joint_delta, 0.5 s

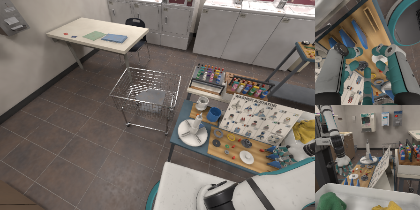R joints 53 50 86 8 51 -146, 427 -447 857, 1 16 -99, 4 99 16, 42, tips 0 -29 146, 27 -9 147, 17 23 146, -17 24 146, -28 -9 147. Torso joints 705. Base. Camera 14 205 1645, 59 17 -79, 28 -96 0

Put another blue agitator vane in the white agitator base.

R527551429495523509501i500500500m500500500r500500500l500500500 B500500500
